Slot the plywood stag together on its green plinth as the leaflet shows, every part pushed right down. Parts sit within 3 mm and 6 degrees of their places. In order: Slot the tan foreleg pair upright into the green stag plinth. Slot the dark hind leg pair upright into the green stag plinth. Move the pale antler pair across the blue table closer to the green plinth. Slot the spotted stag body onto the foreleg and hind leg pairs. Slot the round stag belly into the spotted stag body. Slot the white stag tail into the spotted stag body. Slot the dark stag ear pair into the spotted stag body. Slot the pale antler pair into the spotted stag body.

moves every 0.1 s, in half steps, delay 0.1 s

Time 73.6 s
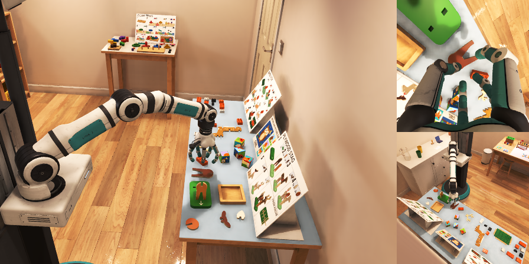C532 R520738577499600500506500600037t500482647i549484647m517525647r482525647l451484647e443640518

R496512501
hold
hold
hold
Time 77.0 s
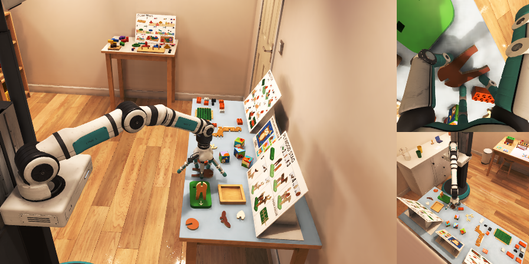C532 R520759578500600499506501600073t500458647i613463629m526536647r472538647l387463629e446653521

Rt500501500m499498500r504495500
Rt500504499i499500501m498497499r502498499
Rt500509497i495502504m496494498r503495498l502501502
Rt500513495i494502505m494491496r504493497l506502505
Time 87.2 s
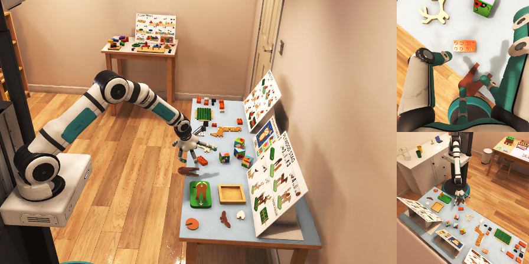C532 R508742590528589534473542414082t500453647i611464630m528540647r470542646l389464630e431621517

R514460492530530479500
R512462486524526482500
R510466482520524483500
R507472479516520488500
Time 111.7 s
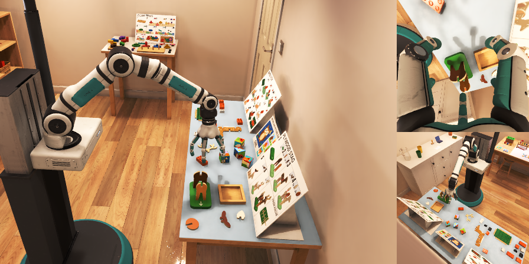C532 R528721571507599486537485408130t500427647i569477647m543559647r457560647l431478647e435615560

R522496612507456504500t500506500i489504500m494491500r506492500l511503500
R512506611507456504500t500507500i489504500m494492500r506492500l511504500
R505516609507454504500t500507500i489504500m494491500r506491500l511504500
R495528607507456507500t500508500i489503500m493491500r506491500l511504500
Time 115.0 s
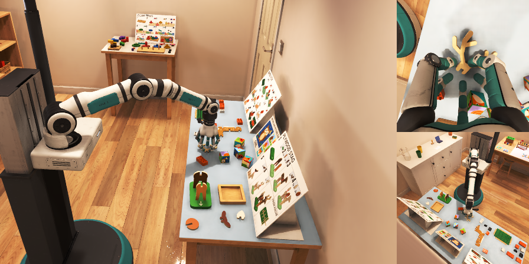C532 R528756626499600500592501460047t500468647i529490646m519527647r482524646l471491646e445651584

R497512497
R499502499
hold
hold
R497498497t500503500i498501500m498497500r502497500l502501500
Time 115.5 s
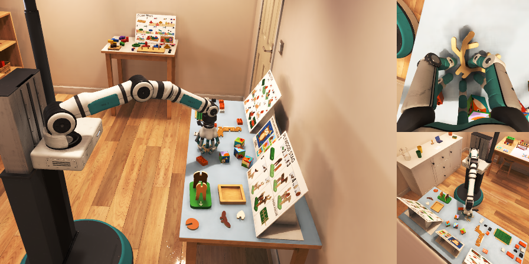C532 R528758626500600500592500460047t500468647i529490646m519527647r482524646l471491646e445652584

R497500497t500505500i496502500m497496500r503496500l504501500
Rt500505500m497496500
Rt500505500i496501500m497496500r503496500l504501500
Rt500505500i496501500m497496500r503496500l504502500
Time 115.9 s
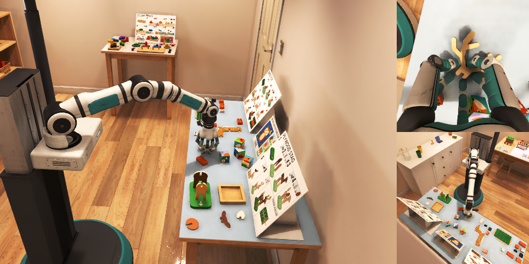C532 R528759626500600500592500460038t500473647i525492646m516523647r485521646l475491646e445652584

Rt500505500i496501500m497496500r503496500l504502500
Rt500505500i496501500m497495500r503496500l504502500
Rt500505500i501500500m497495500r500500499l504501500
Rt500505500i501500500m497495500r500500499l505501500
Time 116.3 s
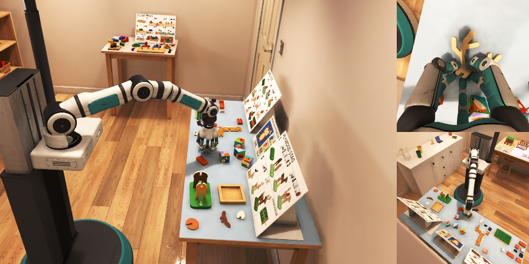C532 R528759626500600500592500460028t500479647i523492647m513518647r487518647l479493647e445652584

Rt500502499i496501498m498497498r503496498l503501499
Rt500505497i490503496m494492495r507491496l508502496
Rt500509494i485505493m491488491r510487493l513504492
Rt500511494i485505492m490487491r510487492l514505491
Rt500505498i492503497m496494497r505494497l506502497
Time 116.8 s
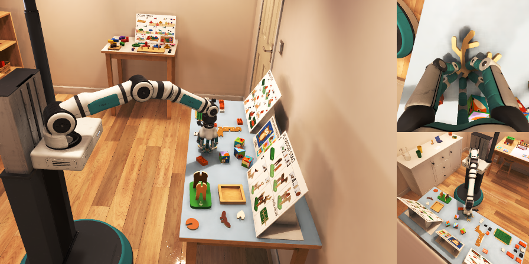C532 R528758626500600500592500460019t500482646i520493645m510515645r489514645l483495645e445652584

Rt500504498i491503496m496493496r505494496l507502496
Ri490504495m495492495r506492495l508502495
R497502500t500505497i489504494m494491494r507491494l509503495
R497500500t500506497i488504494m494490494l511503494
Ri487505493r508490493
R497498497
R497496497
R499494499t500505497i489504495m495492495r507492495l509503495
R499490499t500503498i492503496m496494496r505494496l507502496
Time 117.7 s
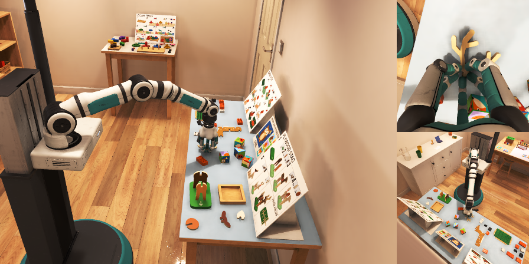C532 R528758626500600500592500460017t500484645i519493645m509514645r490513645l483494645e445651584

R497484500
R497478500
R497474497
R497474497
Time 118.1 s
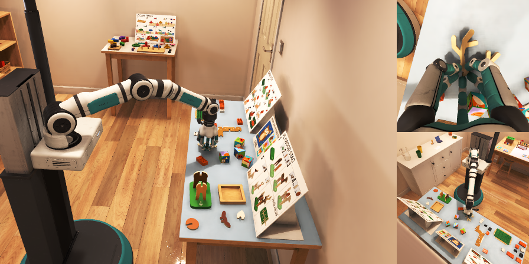C532 R528755626500600500592500460017t500483645i519493646m509514645r490513645l483494645e445650584

R499482499
hold
hold
R496478487500494500500
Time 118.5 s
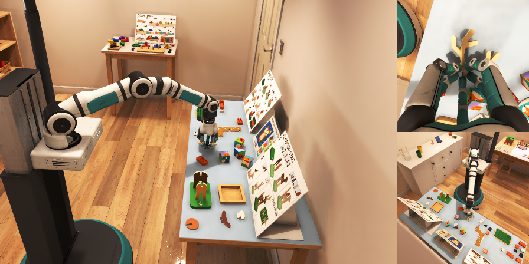C532 R528752626500600500592500460017t500483645i519493646m509514645r490513645l483494645e444648583

R496458473500486500500
R494458448500476500500t500504498i491504495m496493496r505494496l507503496
R490472426500464500500
R486480416500458500500t500505498i490504495r506493496l508503496
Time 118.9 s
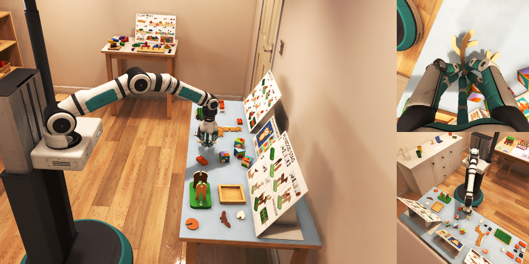C532 R527746621500600500595500470017t500483645i519493646m509514645r490513645l483494645e443640580

R482488412500456500500t500506497i488504493m495491494r507492494l509503494
R475492410500454500500t500507497i487505493m494490494r508491494l511504494
R469494413499454501500r508491493
R463496416499454501500t500507496
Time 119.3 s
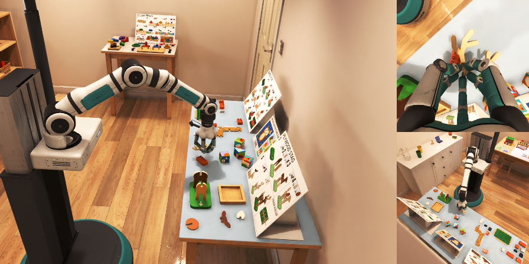C532 R524744602500600500600500503017t500483645i519493646m509514645r490513645l484494645e441628571

R459498417500456500500
R456498423500458500500
R457504433499462501500
R466516450499472501500
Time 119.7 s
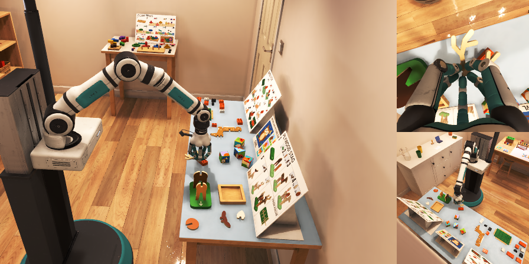C532 R515743584500600500593500536017t500483645i519493646m509514645r490513645l484494645e436618563

R475526466500480500500
R486528480500490500500
R492524491499496501500
R497512497
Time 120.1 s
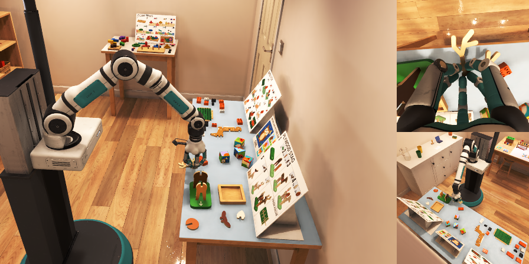C532 R510749576500600500586500551017t500484645i519493646m509514645r490513645l484494645e436617559

hold
hold
hold
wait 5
R499506499
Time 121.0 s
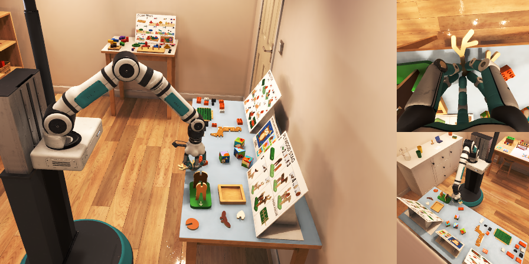C532 R510750576499600499586501551017t500484645i519493646m509514645r490513645l484494645e437618560

R500516497501502499500
R501522499
R501522499500502500500
R500520497500502500500
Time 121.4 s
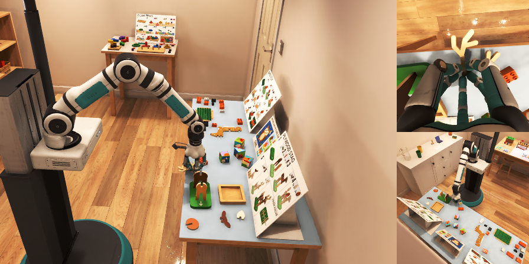C532 R510754576499600500586501551017t500484645i519493646m509514645r490513645l484494645e438620560

R499516499
R499508499
R499504499
hold
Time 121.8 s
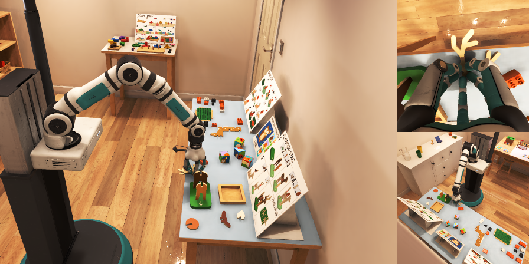C532 R510757576499600500587501550017t500484645i519493646m509514645r490513645l484494645e440622560

Rt500503498i491504495m496494496r505494496l506502496
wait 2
Rt500496500i503499500m502502500r498502500l497499500
hold
Rt500495500r499503500
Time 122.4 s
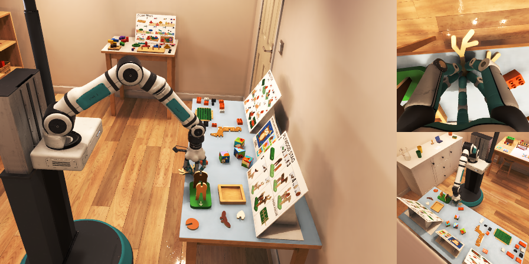C532 R510758576499600500587501550017t500483644i519493646m509514645r490513645l483494644e440622560

Rt500495500i503499500m502502500r499503500l497499500
Rt500495500i503499500m502503500r498503500l497499500
Rt500494501
Rt500493502i504499501m502502500r498502500l497499500
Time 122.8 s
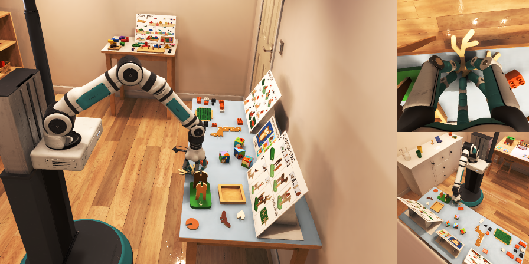C532 R510758576499600500587501550026t500476645i523492645m512517645r488516645l480493645e440622560

Rt500494502i504499501m502502500r498503500l496499501
Rt500496501i505499501m502503500r498503501l495499501
Rm503503500r497504501l495499501
Rt500499500i502500500m503504501r497504501l495499501
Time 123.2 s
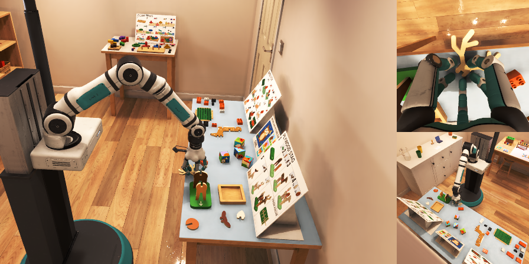C532 R510758576499600500587501550036t500469647i527491646m514519645r486519645l476492645e440622560

Rt500499500m503504501r497504501l497499501
R499494499m503505502r498503501
R499478499m503504501
R499458499
